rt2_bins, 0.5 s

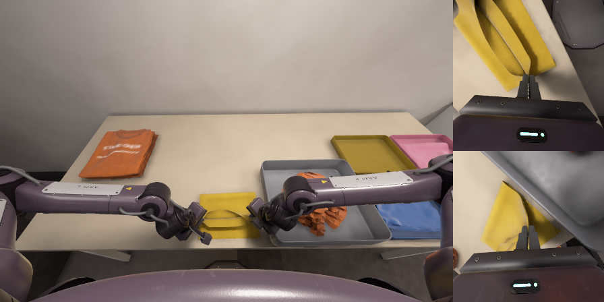R 333 -111 61, 27 21 -94, -68 -65 -34, 3. L 320 91 60, 29 -19 -94, -73 59 -34, 2. Base. Head 0 50. Camera 130 -15 695, 64 1 -77, 0 -100 -1

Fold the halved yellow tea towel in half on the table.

0 120 126 124 124 117 130 255 123 130 123 133 118 125 255 128 128 128 128 128
